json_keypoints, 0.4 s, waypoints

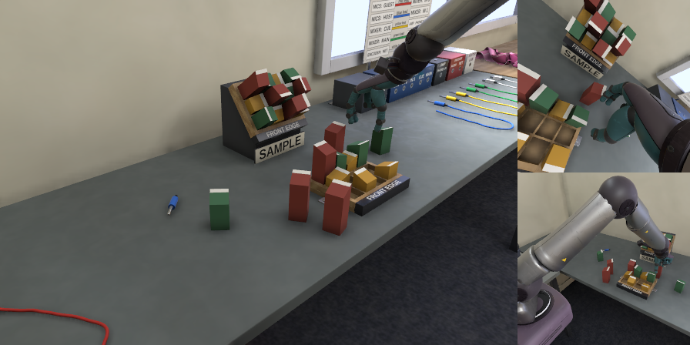R 647 -245 127, 0 -1 -100, 100 -6 0, 59, tips 15 10 125, 24 83 125, 7 84 125, -10 40 63, -21 38 57. Base. Camera 96 614 502, 65 -60 -46, -67 -74 0
{"arm": {"points": [646.6, -244.3, 246.6, 607.3, -242.6, 126.5, 685.8, -247.6, 126.6], "thumb": [14.9, 10.0, 124.5], "index": [24.2, 83.4, 125.5], "middle": [6.5, 83.9, 125.0], "ring": [-9.9, 39.9, 63.1], "little": [-20.9, 38.3, 57.3]}, "base": [0.0, 0.0, 0.000]}

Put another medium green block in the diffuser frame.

{"arm": {"points": [665.6, -360.0, 236.4, 626.5, -354.2, 116.4, 704.5, -367.1, 116.4], "thumb": [14.7, 10.2, 124.5], "index": [24.3, 84.3, 125.4], "middle": [6.5, 84.0, 125.1], "ring": [-9.9, 40.4, 65.9], "little": [-21.2, 38.9, 58.4]}, "base": [0.0, -0.1, 0.000]}
